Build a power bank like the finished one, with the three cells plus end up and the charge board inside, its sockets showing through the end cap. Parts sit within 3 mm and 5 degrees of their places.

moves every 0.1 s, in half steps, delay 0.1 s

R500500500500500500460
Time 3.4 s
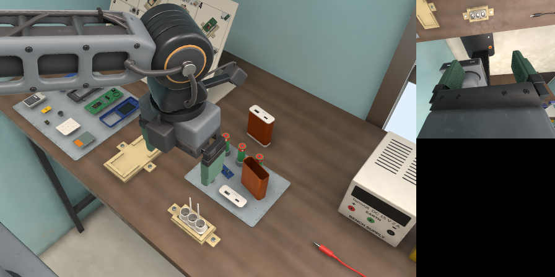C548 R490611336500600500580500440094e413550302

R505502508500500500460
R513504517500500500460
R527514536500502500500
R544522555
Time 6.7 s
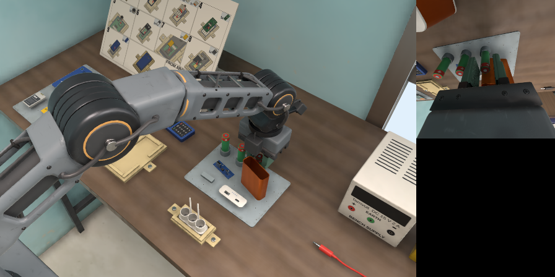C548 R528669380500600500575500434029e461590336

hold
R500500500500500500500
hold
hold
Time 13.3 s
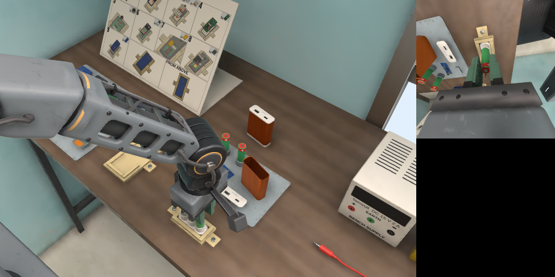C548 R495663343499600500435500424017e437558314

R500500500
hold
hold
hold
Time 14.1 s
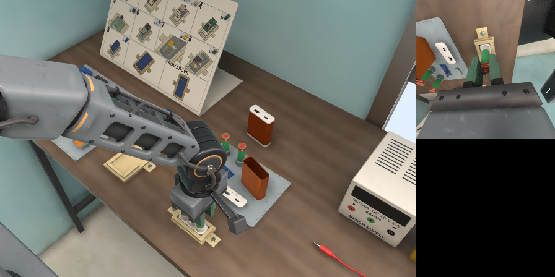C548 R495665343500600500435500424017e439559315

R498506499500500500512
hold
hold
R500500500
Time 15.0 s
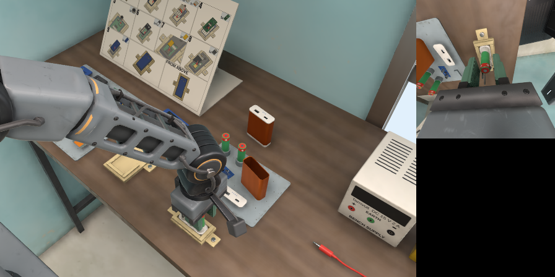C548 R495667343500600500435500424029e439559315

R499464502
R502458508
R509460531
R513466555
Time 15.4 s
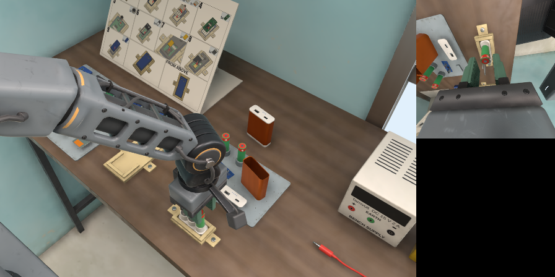C548 R495660343500600500435500424029e435557313

R520476578
R524482590
R526492598
R526500603
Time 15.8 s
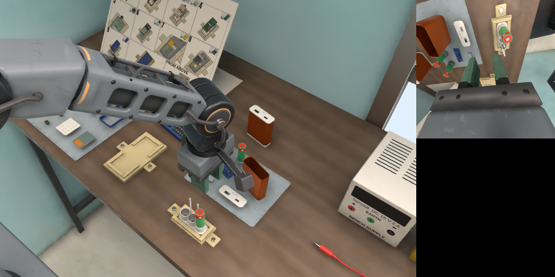C548 R499653361500600500435500424029e439562322

R524506602500502500500
R522510601
R522514598
R522518591
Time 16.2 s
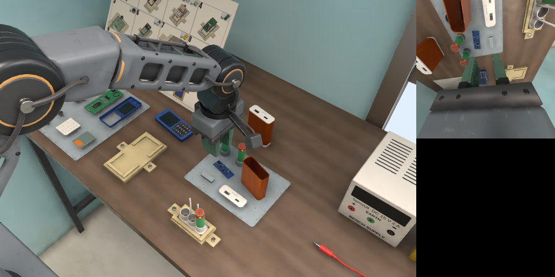C548 R504654380499600499434499425029e445570331

R518524570
R513528548
R507528523
R503522507
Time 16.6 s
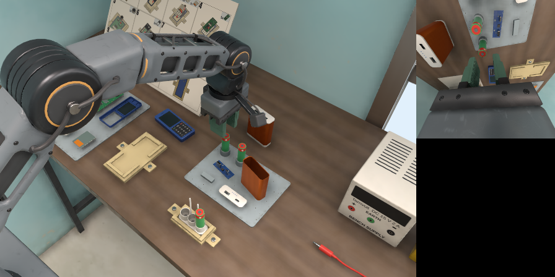C548 R507660397499600499434499425029e450582342

R503512499
hold
R500500500
hold
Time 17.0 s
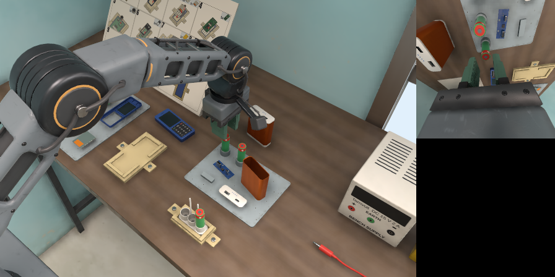C548 R508662397499600500434499425029e451583342

R500502500
R500508500
R498518499
R499528497
R499532497
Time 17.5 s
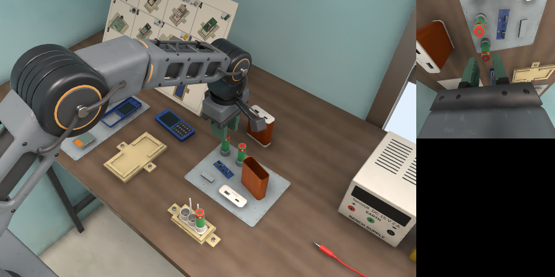C548 R508665397500600500434500425029e451584343

R499526497
R499514497501500498500
R500506500
hold
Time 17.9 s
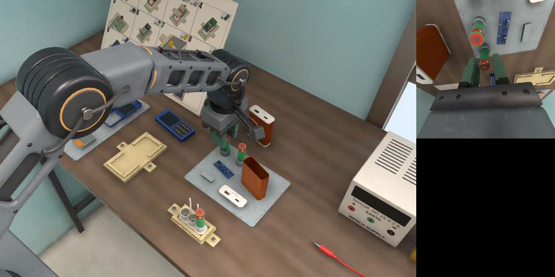C548 R508669396500600500434500425029e452585343

R500500500
R500500500500500500482
hold
R500500500
hold
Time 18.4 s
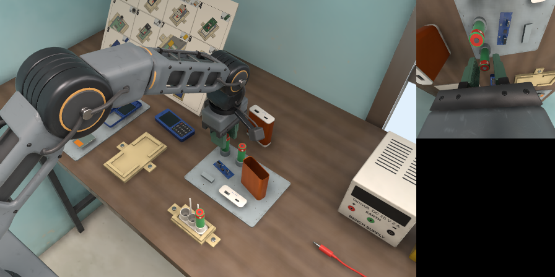C548 R508670396500600500434500425029e452585343

hold
hold
R500498500
R500492500500500500493
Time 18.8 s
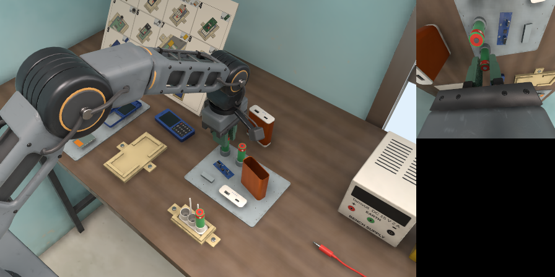C548 R508670396500600500434500425017e452585343

R499484502500500500504
R499472502
R500466500
R500472500
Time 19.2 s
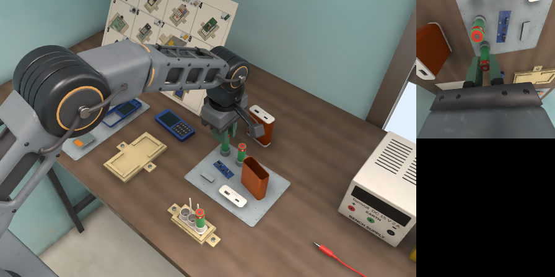C548 R507666397500600500434500425017e451583342

R500482500
R500492500
hold
hold
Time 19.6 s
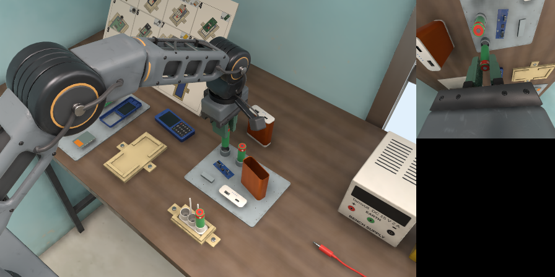C548 R507662396500600500434500425017e450582342

R499490497
R497476493
R492456479
R488442462
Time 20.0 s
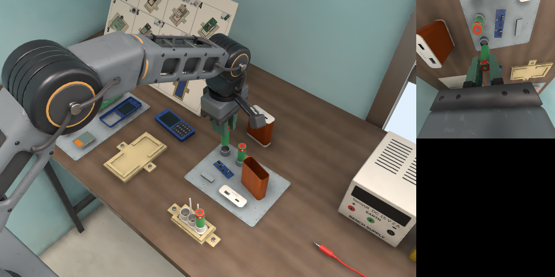C548 R507659395500600500434500424017e450580341

R479438438
R475444419
R471454409
R468464407
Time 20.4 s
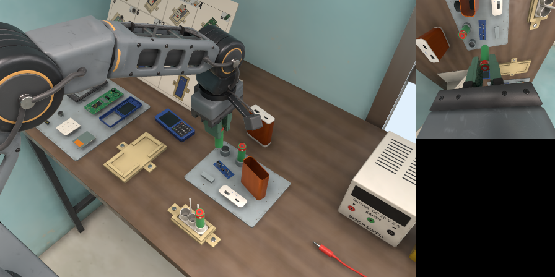C548 R502645379501600501434501425017e441565328

R464472405
R466476404
R467484405
R469494410
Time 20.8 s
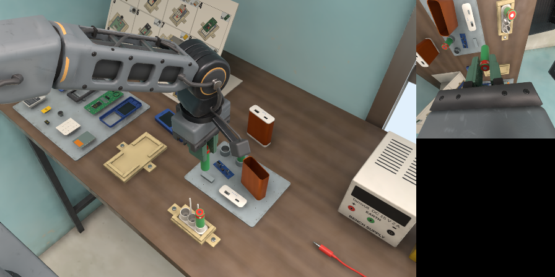C548 R495640361501600501434501425017e433557318

R473508429
R481522451
R491536473
R497546489
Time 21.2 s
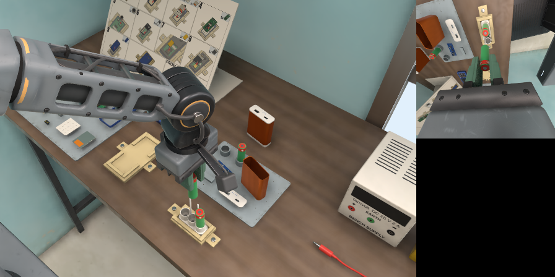C548 R490643347500600500434501425017e426553310

R500554500
R501556506
R500548504
R497536501500500500500
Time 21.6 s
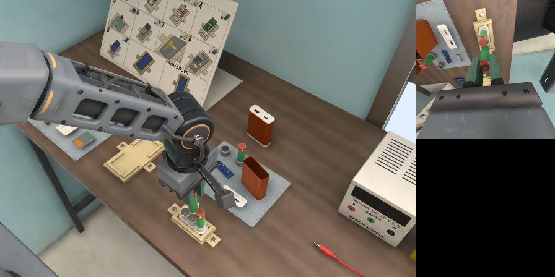C548 R490656347500600500434500424017e431555313

R498524499
R498518499
hold
hold
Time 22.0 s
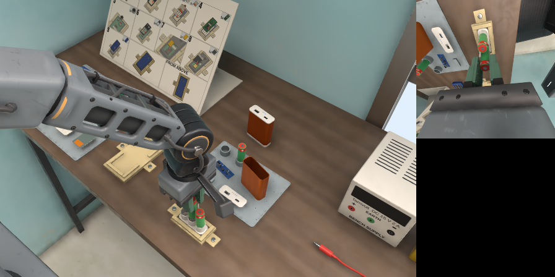C548 R490660347500600500434500424017e433556314

R500500500
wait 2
R499504502
R500508504
R501510503
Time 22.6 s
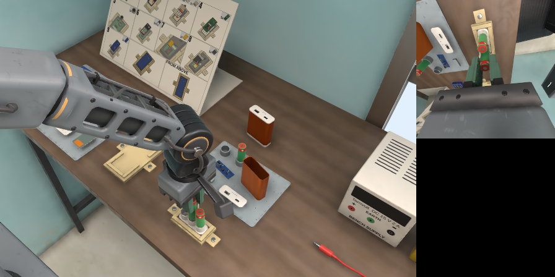C548 R490660348500600500434500425017e433557315

R499514502
R497516501
R500508500
R500506500
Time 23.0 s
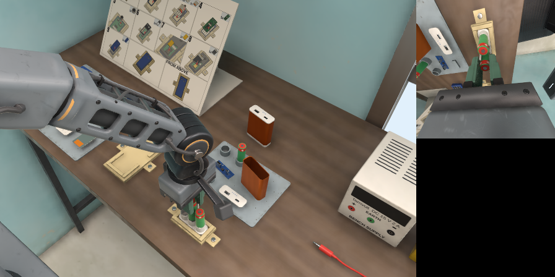C548 R489663348500600500434500425017e434557315

R500506500
hold
hold
hold
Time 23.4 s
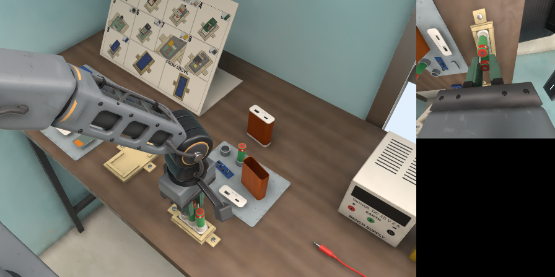C548 R489664348500600500434500425017e435558316

R500508500
R498514499
R497516501
R499512502500502500515
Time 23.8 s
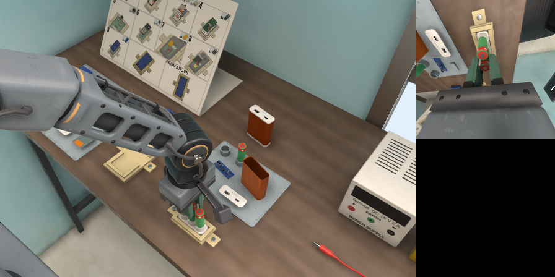C548 R489666348500600500434500425017e436558316

R500506500500502500512
R500500500500500500500
hold
hold
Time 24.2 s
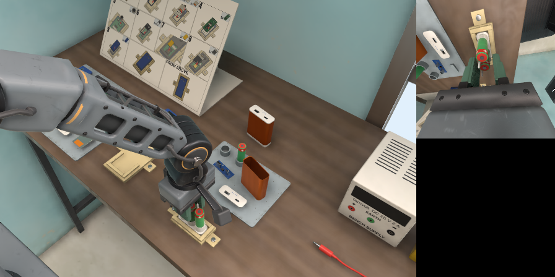C548 R489667348500600500434500425029e436558317

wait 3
R502488501
R502474501
R504460500
R507452507
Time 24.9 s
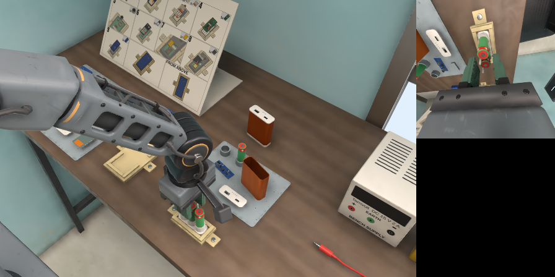C548 R489663348500600500434500425029e434557315

R519456530
R533466558
R550482578
R561490587
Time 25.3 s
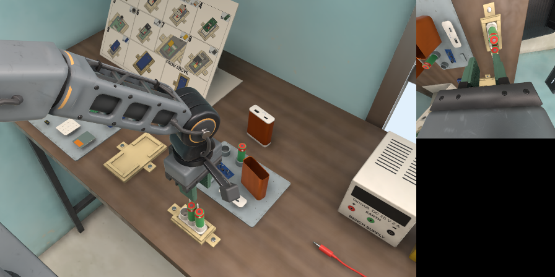C548 R495654356500600500434500425029e437559319

R563498588
R560502589
R558512590
R554520587
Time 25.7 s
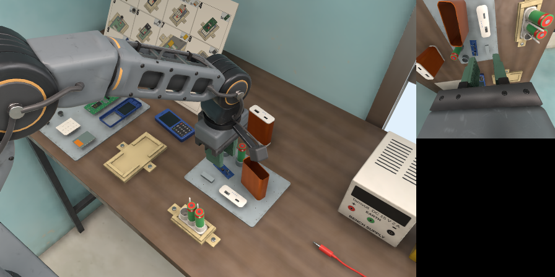C548 R508654375500600499434499425029e448571331

R543530571
R529534548
R514530523
R506522506
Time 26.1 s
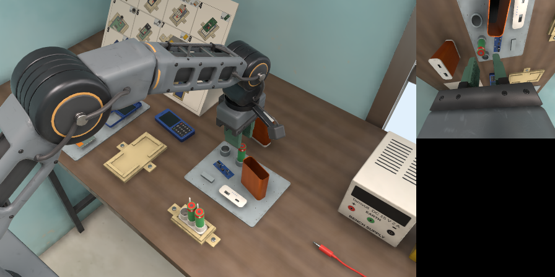C548 R516660389500600499434499425029e454583339

R500512500
hold
R500500500500498500500
hold
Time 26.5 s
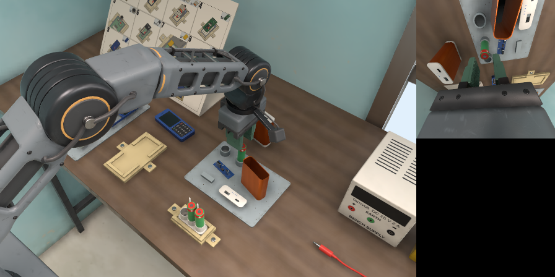C548 R516662389500600500434500425029e455584339

hold
R501510498
R502518497
R500526496
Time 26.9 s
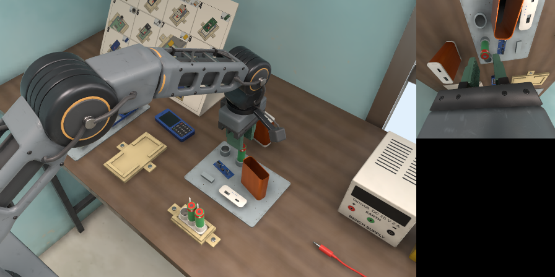C548 R516664389500600500435500424029e455584339

R499528497
R498524499
R500516500
hold
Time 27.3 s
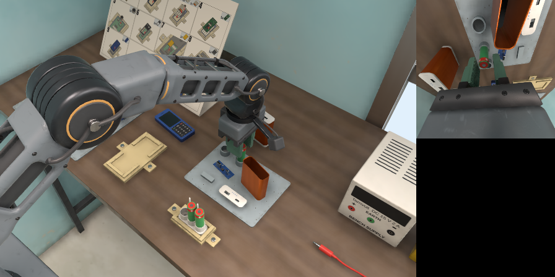C548 R516669388500600500435500424029e456586340

hold
R500500500500500500482
hold
hold
hold
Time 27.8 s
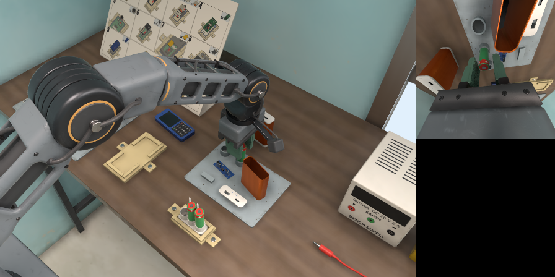C548 R516669388500600500435500424025e456586340

hold
hold
R500498500
R502492501500500500493
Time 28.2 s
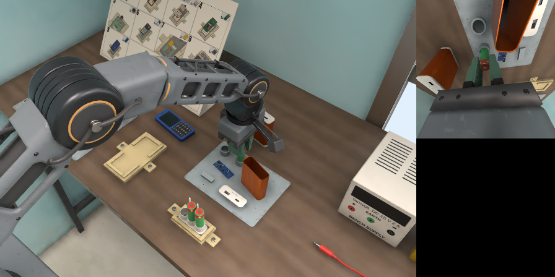C548 R516669388500600500435500424017e456586340

R501484503500500500504
R499472502
R500466500
R500472500
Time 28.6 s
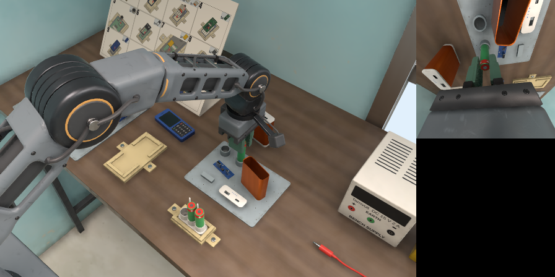C548 R516665389500600500435500424017e455585339

R501482498
R500492500
hold
R500500500
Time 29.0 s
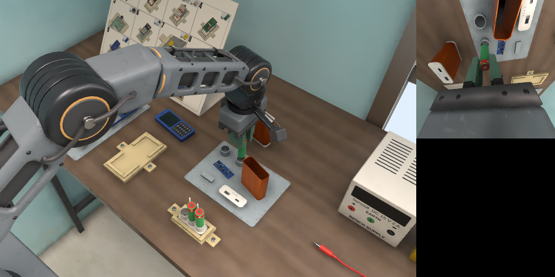C548 R516662389500600500435500424017e455584339

hold
R500498500
R501488498
R498474496
R487454483
R475440468
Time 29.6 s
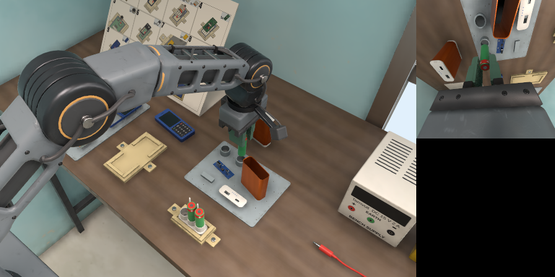C548 R516658388500600500435500424017e453580337

R459438451
R446444439
R438452429
R434462424
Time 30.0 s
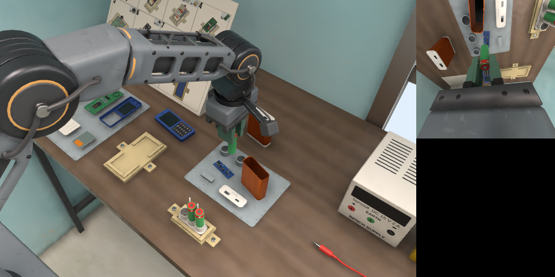C548 R507646377500600500435500424017e442565326

R432472423
R435480422
R439490427
R447502434
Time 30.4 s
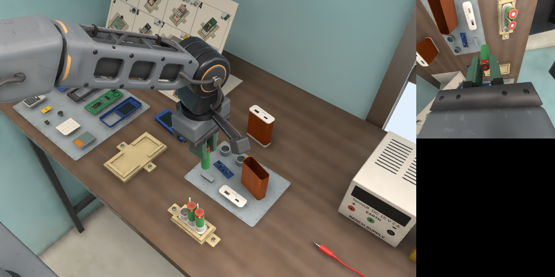C548 R493640360500600500435501424017e428555314

R458516450
R472528469
R486538484
R496544495
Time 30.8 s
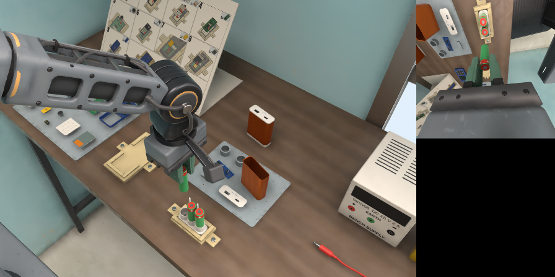C548 R485644351500600500435500424017e424553311

R500548500
R503552502
R503544502
R503534499
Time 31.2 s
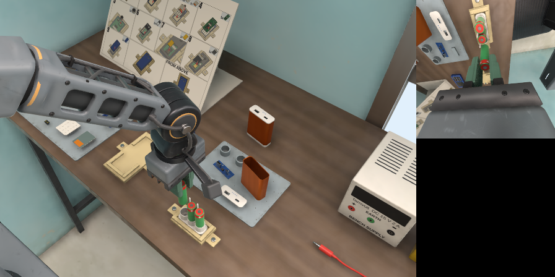C548 R485655351500600500435499424017e429555314

R502524501
R502518501
hold
hold
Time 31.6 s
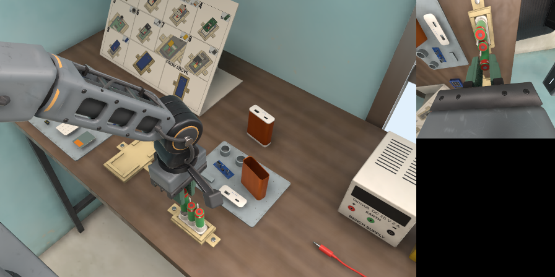C548 R485660351500600500435500424017e431556315

hold
hold
R498506499
R498512499
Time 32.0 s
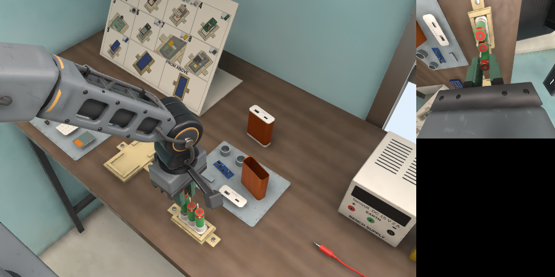C548 R485660351500600500435500424017e431556316

R498514499
R500510500
R500508500
R500508500
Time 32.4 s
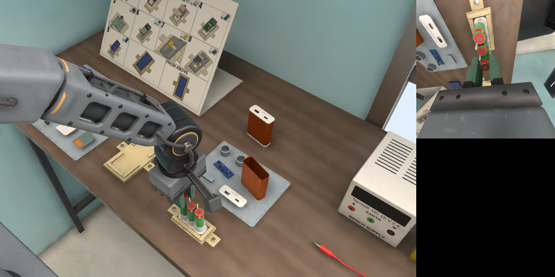C548 R485663351500600500435500424017e432556316

R500506500
R501504498
hold
hold
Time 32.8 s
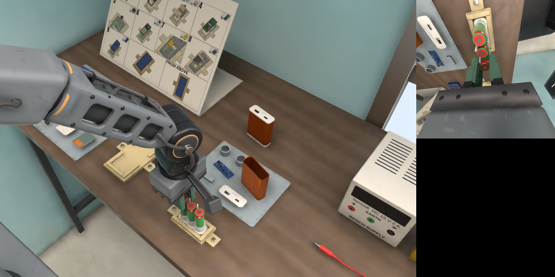C548 R485664351500600500435500424017e433557317

hold
R500506500
R498514499
R498516499
R500512500500500500514
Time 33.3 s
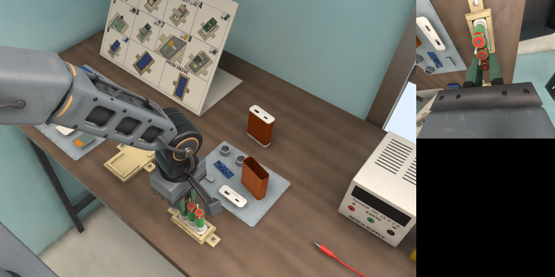C548 R485666351500600500435500424017e434557317

R500506500500500500512
hold
hold
hold
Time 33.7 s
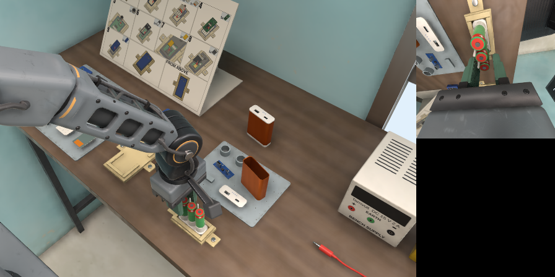C548 R485667351500600500435500424029e434558318

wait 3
R500488500
R502476501500500500503
R501460503
R502452508
